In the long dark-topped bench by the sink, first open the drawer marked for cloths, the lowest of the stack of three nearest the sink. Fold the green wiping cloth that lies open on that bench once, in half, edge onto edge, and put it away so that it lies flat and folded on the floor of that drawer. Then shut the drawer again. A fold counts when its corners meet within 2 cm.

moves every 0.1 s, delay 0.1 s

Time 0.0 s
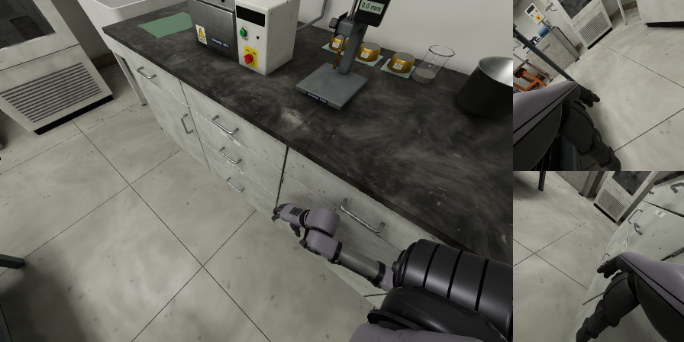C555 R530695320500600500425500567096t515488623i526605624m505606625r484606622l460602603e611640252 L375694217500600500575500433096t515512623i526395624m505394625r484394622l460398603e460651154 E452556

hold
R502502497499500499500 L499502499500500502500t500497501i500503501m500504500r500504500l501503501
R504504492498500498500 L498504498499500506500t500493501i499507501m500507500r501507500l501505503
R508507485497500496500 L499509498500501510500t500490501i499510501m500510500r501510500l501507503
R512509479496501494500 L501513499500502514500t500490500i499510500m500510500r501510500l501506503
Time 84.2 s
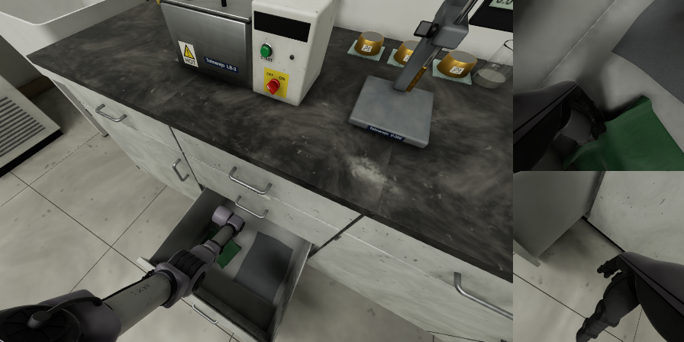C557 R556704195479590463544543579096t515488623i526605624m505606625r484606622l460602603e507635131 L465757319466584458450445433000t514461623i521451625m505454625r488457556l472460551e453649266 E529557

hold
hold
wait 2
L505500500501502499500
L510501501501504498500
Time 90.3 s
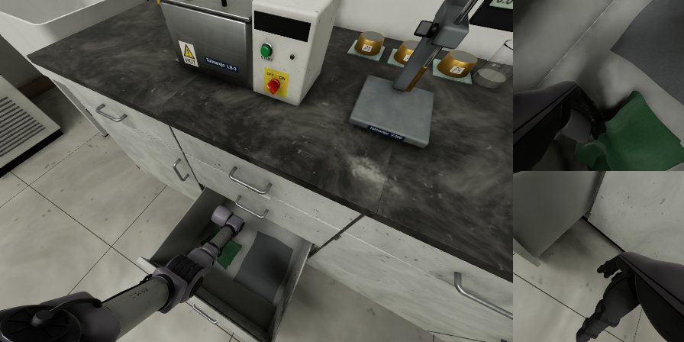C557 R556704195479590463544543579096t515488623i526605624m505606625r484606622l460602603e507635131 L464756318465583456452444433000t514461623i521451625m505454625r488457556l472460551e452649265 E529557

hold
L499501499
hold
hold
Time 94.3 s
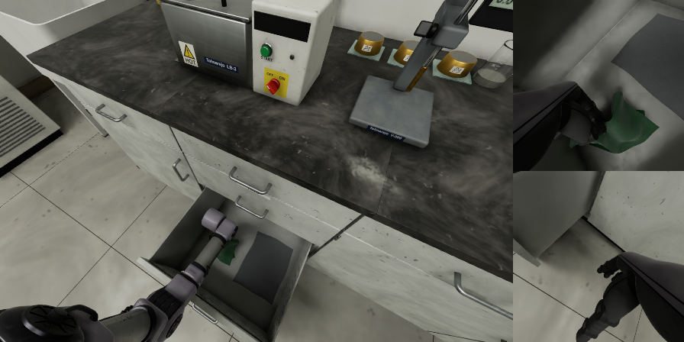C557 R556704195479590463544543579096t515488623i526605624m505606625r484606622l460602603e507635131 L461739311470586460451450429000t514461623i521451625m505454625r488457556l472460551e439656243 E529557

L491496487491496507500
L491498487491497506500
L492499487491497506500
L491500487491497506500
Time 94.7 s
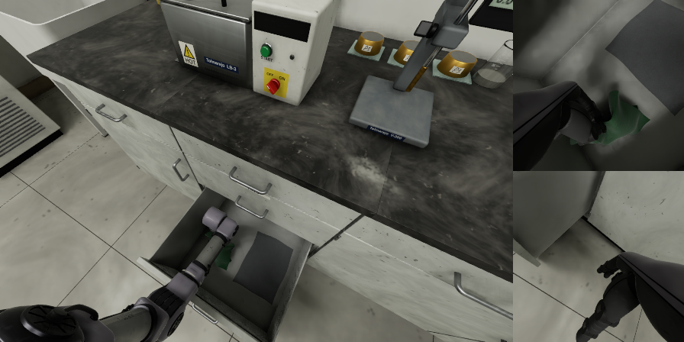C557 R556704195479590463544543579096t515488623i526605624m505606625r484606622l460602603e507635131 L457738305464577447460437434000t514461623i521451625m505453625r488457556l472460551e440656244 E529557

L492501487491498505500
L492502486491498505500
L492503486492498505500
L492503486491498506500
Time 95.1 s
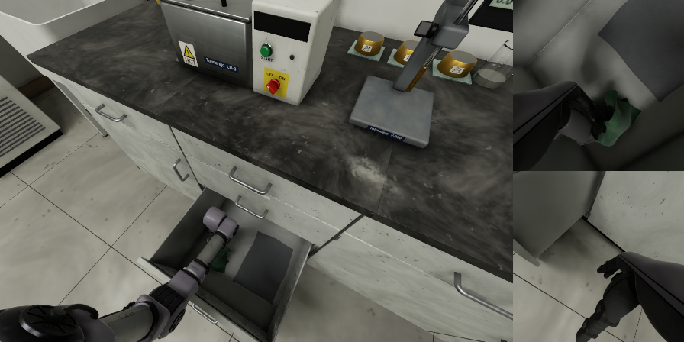C557 R556704195479590463544543579096t515488623i526605624m505606625r484606622l460602603e507635131 L454738299461567437467426441000t515461623i521450625m505453625r488457556l472460551e441655246 E529557

L492503486491498505500
L493502488492498504500
L493502489493498504500
L496501493496499503500
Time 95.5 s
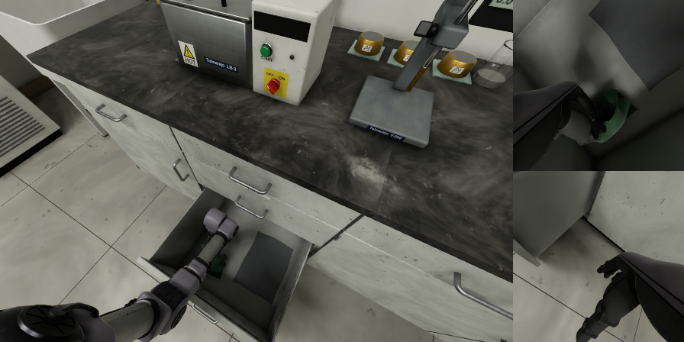C557 R556704195479590463544543579096t515488623i526605624m505606625r484606622l460602603e507635131 L450738293459556428474417450000t515460623i521450625m505453625r488457556l472460551e441655247 E529557

hold
hold
hold
hold
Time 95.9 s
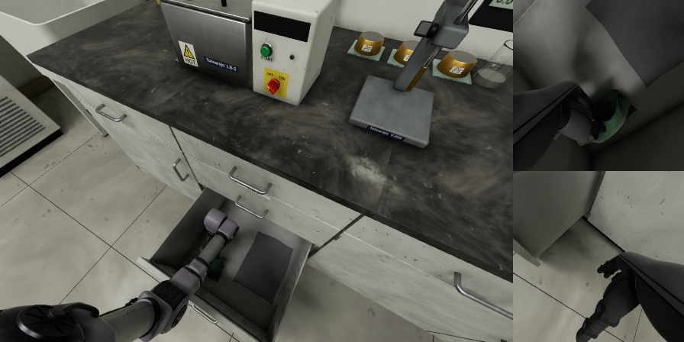C557 R556704195479590463544543579096t515488623i526605624m505606625r484606622l460602603e507635131 L450738292458554427476416451000t515460623i521450625m505453625r488457556l472460551e442655248 E529557

hold
hold
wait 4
L501499501504500498500
L501497503508501496500
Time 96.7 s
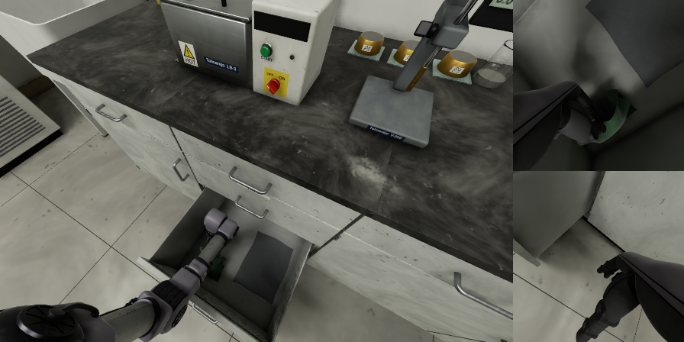C557 R556704195479590463544543579096t515488623i526605624m505606625r484606622l460602603e507635131 L450738292458554427476416451000t515460623i521450625m505453625r488457556l472460551e442655248 E529557

L501495502510501494500
L501495502510501494500
L501495503510500495500
L502495504510500495500
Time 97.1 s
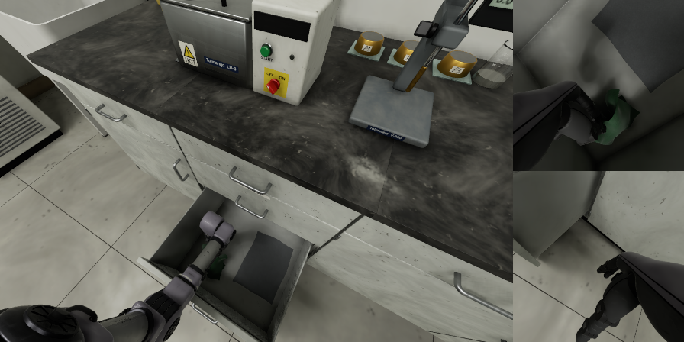C557 R556704195479590463544543579096t515488623i526605624m505606625r484606622l460602603e508635131 L450737293462566435470425441000t515461623i521450625m505453625r488457556l472460551e438656241 E529557

L502495503510500494500
L501496502510501494500
L501496502510501494500
L502496504510501494500
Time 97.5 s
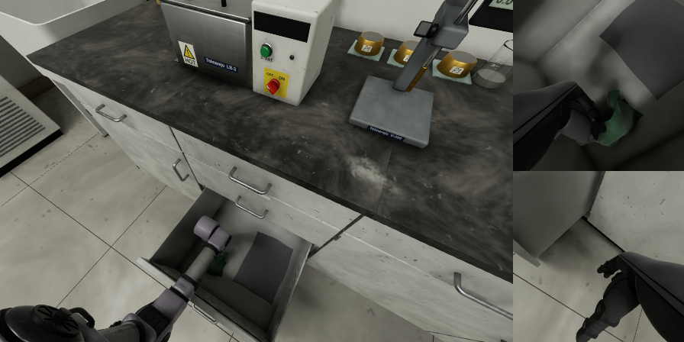C557 R556704195479590463544543579096t515488623i526605624m505606625r484606622l460602603e507635131 L451736295467578446464437431000t515461623i521451625m505453625r488457556l472460551e433656233 E529557

L504498507510500494500
L506500510510500494500
L507502512510500495500
L508503514510500495500
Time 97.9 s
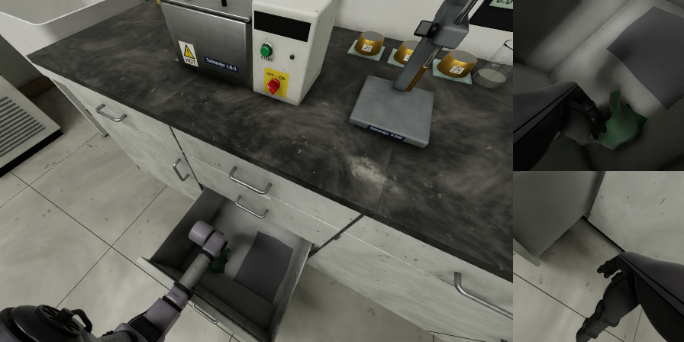C557 R556704195479590463544543579096t515488623i526605624m505606625r484606622l460602603e508635131 L453735298474587459458451423000t515461623i521451625m505454625r488457556l472460551e430656228 E529557

L509504515510500494500
L508504515510501494500
L508504515510501494500
L508503514510500495500
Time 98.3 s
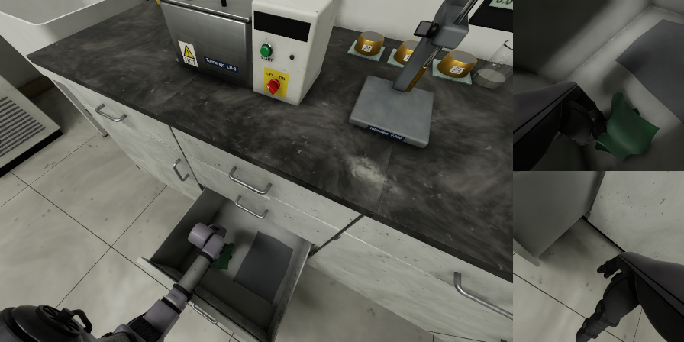C557 R556704195479590463544543579096t515488623i526605624m505606625r484606622l460602603e507635131 L457737305481594472454466418000t515461623i521451625m505454625r488457556l472460551e430656228 E529557

L508503515510500495500
L509504515510500494500
L508504514509500494500
L506503511508500495500
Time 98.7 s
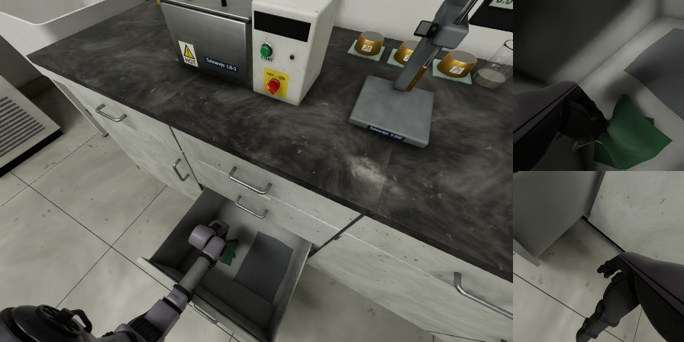C557 R556704195479590463544543579096t515488623i526605624m505606625r484606622l460602603e507635131 L461739312488598485452481414000t515461624i521451625m505454625r488457556l472460551e430656228 E529557

L504502507
L501501502502500499500
hold
hold
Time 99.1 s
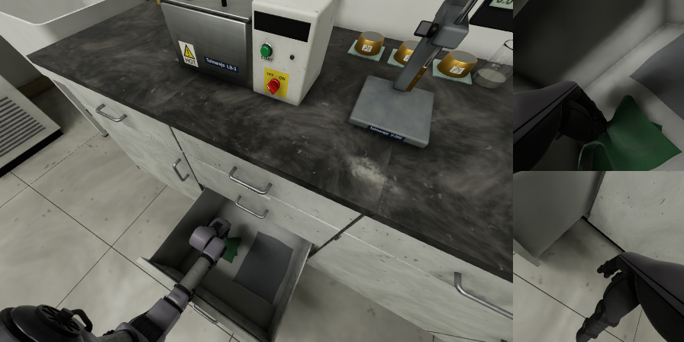C557 R556704195479590463544543579096t515488623i526605624m505606625r484606622l460602603e507635131 L463740315493599492451490413000t514462624i521451625m505454625r488457556l472460551e431656229 E529557

hold
hold
hold
hold
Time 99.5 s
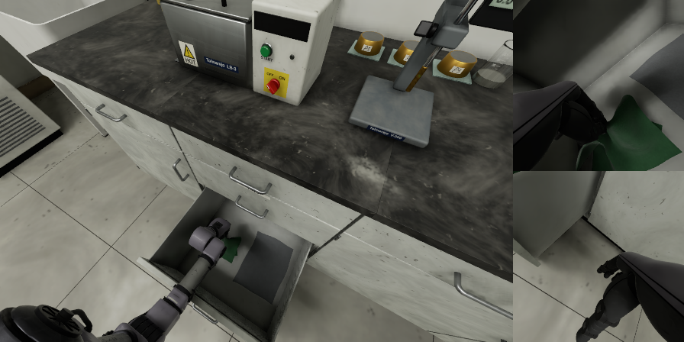C557 R556704195479590463544543579096t515488623i526605624m505606625r484606622l460602603e507635131 L463740315493599493451490413000t514462624i521451625m505454625r488457556l472460551e430656228 E529557

hold
hold
L502502503498501502500
L504505505495503503500
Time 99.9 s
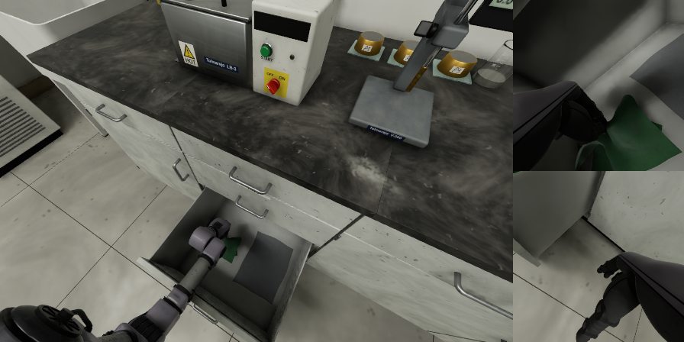C557 R556704195479590463544543579096t515488623i526605624m505606625r484606622l460602603e507635131 L462740315492599492451489413000t514462624i521451625m505454625r488457556l472460551e430656228 E529557

L505506506494504503500
L504506507494503504500
L504506506494503504500
L504506505494503504500
